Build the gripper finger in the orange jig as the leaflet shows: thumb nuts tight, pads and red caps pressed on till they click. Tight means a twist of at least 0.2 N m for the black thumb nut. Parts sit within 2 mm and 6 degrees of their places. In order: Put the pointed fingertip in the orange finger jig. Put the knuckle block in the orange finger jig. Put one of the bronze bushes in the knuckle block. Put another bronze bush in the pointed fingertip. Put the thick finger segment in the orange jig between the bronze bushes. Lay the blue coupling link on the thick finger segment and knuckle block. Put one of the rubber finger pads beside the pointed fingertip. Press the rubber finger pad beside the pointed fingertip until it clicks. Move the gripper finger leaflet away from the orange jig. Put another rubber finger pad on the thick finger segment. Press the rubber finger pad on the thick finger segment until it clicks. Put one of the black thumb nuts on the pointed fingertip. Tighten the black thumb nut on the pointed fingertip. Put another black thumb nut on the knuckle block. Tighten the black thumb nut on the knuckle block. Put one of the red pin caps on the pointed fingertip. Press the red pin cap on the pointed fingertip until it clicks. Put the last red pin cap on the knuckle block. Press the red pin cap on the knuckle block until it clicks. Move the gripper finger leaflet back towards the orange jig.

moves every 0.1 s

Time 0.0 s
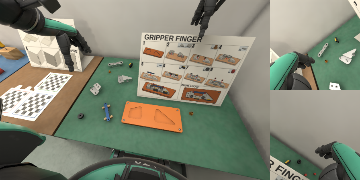C553 R562534354500600500517500599096t515488623i521606624m504606625r487607622l472604602e609526273 L451547327500600500483500402096t515512623i521394624m504394625r487393622l472396602e390556277

hold
B499502500
B496506500
B493513500
B489520500
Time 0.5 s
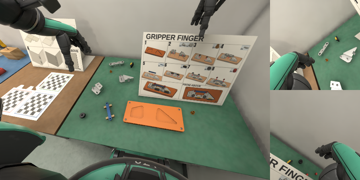C553 R562534354500600500517500599096t515488623i521606624m504606625r487607622l472604602e608526273 L451547327500600500483500402096t515512623i521394624m504394625r487393622l472396602e389556277

B486526499
B482531499
B479536499
B476541500
B475544499
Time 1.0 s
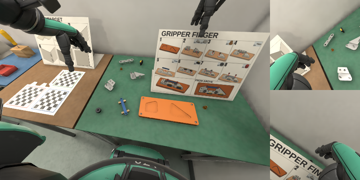C553 R562534354500600500517500599096t515488623i521606624m504606625r487607622l472604602e610526274 L451547327500600500483500402096t515512623i521394624m504394625r487393622l472396602e392556278

R498499499 B474547499
B473549499
B472549500
B472548499
B473547499
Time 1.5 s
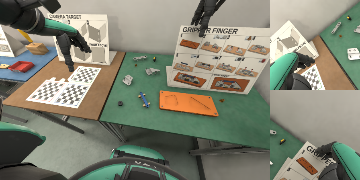C553 R563534354500600500517500599096t515488623i521606624m504606625r487607622l472604602e611526274 L451547328501600500483500402096t515512623i521394624m504394625r487393622l472396602e393556278

L501499499 B475545499
B477541500
B479537499
B482532499
B485526499
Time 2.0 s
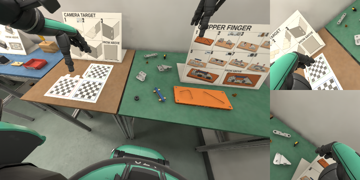C553 R563534354500600500517500599096t515488623i521606624m504606625r487607622l472604602e609526273 L451547327501600500483500402096t515512623i521394624m504394625r487393622l472396602e390556277

B489520500
B492513500
B496507500
hold
hold
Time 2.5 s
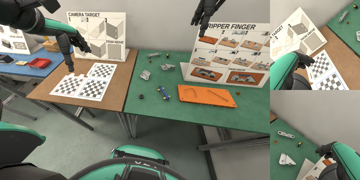C553 R563534354500600500517500599096t515488623i521606624m504606625r487607622l472604602e609526273 L451547327501600500483500402096t515512623i521394624m504394625r487393622l472396602e390556277

hold
hold
hold
hold
Ri501500500r500495501
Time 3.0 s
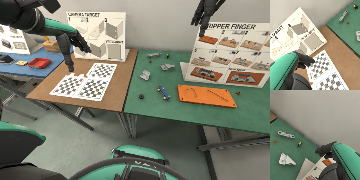C553 R563534354500600500517500599096t515488623i521606624m504606625r487607622l472604602e609526273 L451547327501600500483500402096t515512623i521394624m504394625r487393622l472396602e390556277

Rm501500500r500472499l501485506
Ri502500500m502500500r501440477l505454502
Rr502442452l507437477
Rr505467448l506454454
Rr502493468l504483460
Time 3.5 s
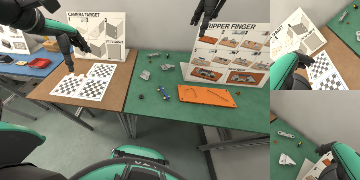C553 R563534354500600500517500599096t515488623i523606624m506606625r490540572l478538572e609526273 L451547327500600500483500402096t515512623i521394624m504394625r487393622l472396602e390556277

Rr500500489l501499481
Rr500500497l500501494
R500503501t500504501i500496501m500496500r500500499l501500496
R499512505t500506502i500494502m500497501r500500499
R499522510500499500500t500501500i501497501m500499500
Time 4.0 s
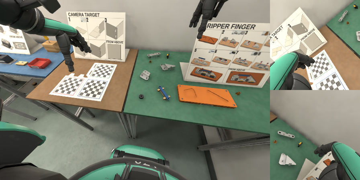C553 R562535355500600500517500599096t515491624i523602625m506603626r490540566l479539560e609527273 L451547327500600500483500402096t515512623i521394624m504394625r487393622l472396602e390556277

R498532514500498500500t500503501i501495500m500496500
R498535515500498500500t500508500i500492499m500491499
R497534515500498500500t500513501i500490500m500489500
R497528513t500510500i500491500m501488500
R498521510501499500500t500507499i500495500m501495500
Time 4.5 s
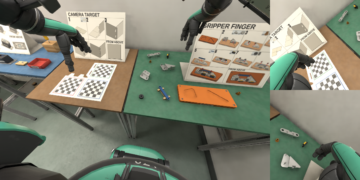C553 R561551362500600499514501599073t515503625i524590626m506592625r490540566l479539560e607533274 L451547327500600500483500402096t515512623i521394624m504394625r487393622l472396602e390556277

R499520509501499500500t500502500i500496500m500495500
R499524510t500503500i500496500m500495500
R498528512500498500500t500504500i500495500
R498526512t500503500i500496500m500495500
R499523511t500503500i500497500m500496500
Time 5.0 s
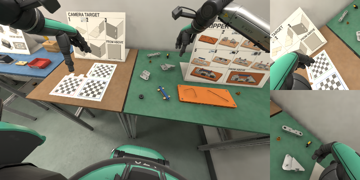C553 R560565368500600499511501599059t515509625i524583626m506583625r490540566l479539560e606538276 L451547327500600500483500402096t515512623i521394624m504394625r487393622l472396602e390556277

R499520509501499500500t499500500i500499500m500499500
R499521509t500509499i500495499m500496499r500501499l500500499
R499529512500498500500t500502500i500499500m500499500r500501500l500501500
R499536515t500506500i500497500m500496500l500500499
R498540516500498500500t500498500i500502500m500501500r500500501l500500501
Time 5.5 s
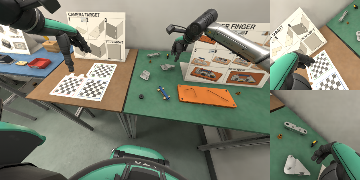C553 R560579375500600499509501600050t515514625i524579625m506579625r490541566l479539559e603542278 L451547327500600500483500402096t515512623i521394624m504394625r487393622l472396602e390556277

R498537514
R499530508501499500500m500502500
R500519504
R500510500l500500499
hold
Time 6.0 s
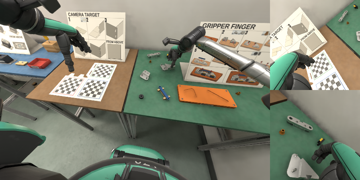C553 R559590378500600500508500600054t515512624i524581625m506581625r490540566l479539560e600547279 L451547327500600500483500402096t515512623i521394624m504394625r487393622l472396602e390556277

hold
R500499500
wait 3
R500499500
hold
hold
R499506502500499500500
R498513505500498500500
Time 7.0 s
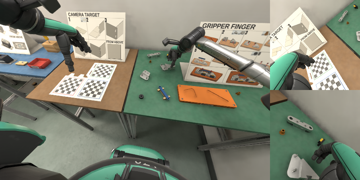C553 R559592378500600500507500600054t515512624i524581625m506581625r490540566l478539559e600547279 L451547327500600500483500402096t515512623i521394624m504394625r487393622l472396602e390556277

R498516504
R500514503
R500513501
R500511500
R500507499
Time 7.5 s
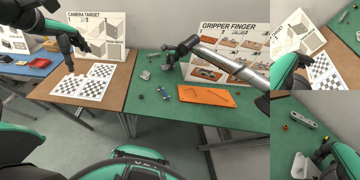C553 R559598379500600500506500600054t515512624i524581625m506581625r490540566l478539559e598550279 L451547327500600500483500402096t515512623i521394624m504394625r487393622l472396602e390556277

hold
hold
Rt500503500i500497500m500497500
Rt500509500i500492500m500492500
Rt500512500i500488500m500488500
Rt500511500i500488500m500488500
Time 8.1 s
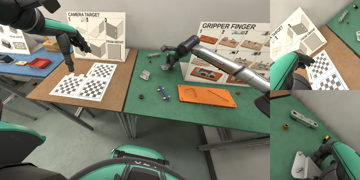C553 R559599379500600500506500600039t515519624i524574625m506574625r490540566l478539559e598550279 L451547327500600500483500402096t515512623i521394624m504394625r487393622l472396602e390556277

Rt500501500i500499500m500499500
Rt501508498i499497499m500499499r500500498l500500499
Rt502519495i499492498m500495497r500500497l501500497
Rt502526492i499488497m499490496
Rt502523493i499487497r500500497l501501497
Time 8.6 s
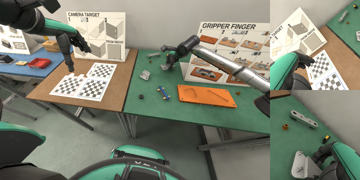C553 R559599379500600500506500600029t515525623i524572625m506568624r490540564l479539557e598550279 L451547327500600500483500402096t515512623i521394624m504394625r487393622l472396602e390556277

Rt503524493i498483496m499489497r500500497
Ri498482496l500500498
R500495500t503525493m500489497r500500497l500500498
R500491499t504526492l500500498
R500488500
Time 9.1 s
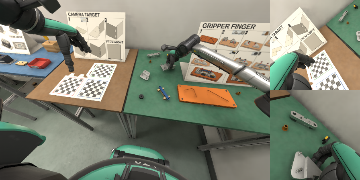C553 R559598379500600500506500600028t514525624i524571626m506566624r491540560l479540554e598550279 L451547327500600500483500402096t515512623i521394624m504394625r487393622l472396602e390556277

R500489500i498484496r500501497l500501498
R500488500t503525492m500491497
R500489499
Rt503524493i498485496r499501499l500501499
R500497500m499492497
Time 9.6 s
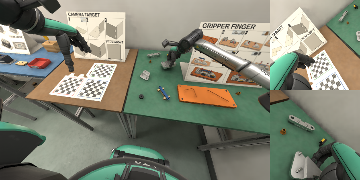C553 R559593379500600500506500600029t515525624i524571626m506566624r490541557l478541551e599548279 L451547327500600500483500402096t515512623i521394624m504394625r487393622l472396602e390556277

Rt503523493r499501499
Ri499485496r500501499
Rm500492497
R500494497
R500485493500501501500
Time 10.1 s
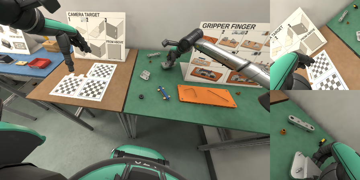C553 R559592379500600500506500600029t515525624i524571626m506566624r490543556l478542551e599548279 L451547327500600500483500402096t515512623i521394624m504394625r487393622l472396602e390556277

R500480482501503501500
R502483465503507502500e525502478
R503488450504509503500
R505490443504511504500
R509489442503512503500
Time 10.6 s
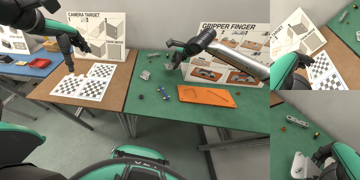C553 R560585364497600505516495599028t515525624i524571626m506566624r490543556l478542551e611548268 L451547327501600500483500402096t515512623i521394624m504394625r487393622l472396602e390556277

R514489443502514502500
R521487446502515501500
R528486449502516500500
R535488453501516499500
R540492458500516499500
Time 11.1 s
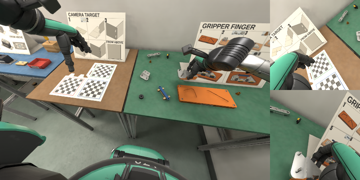C553 R571579335498599512542490590028t515525624i524571626m506566624r490543556l478542551e624544248 L451547327501600500483500402096t515512623i521394624m504394625r487393622l472396602e390556277

R544496464498515499500
R547499470497513499500
R549504474496508499500
R550511476495503500500
R548518479494498501500
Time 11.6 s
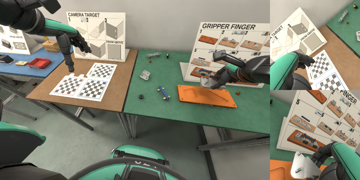C553 R595580320501600508557493582028t515525624i524571626m506566624r490543556l478542551e630536225 L451547327501600500483500402096t515512623i521394624m504394625r487393622l472396602e390556277

R543525482494495501500
R533527487495494501500
R518525493497496501500
R507517497
R501509499
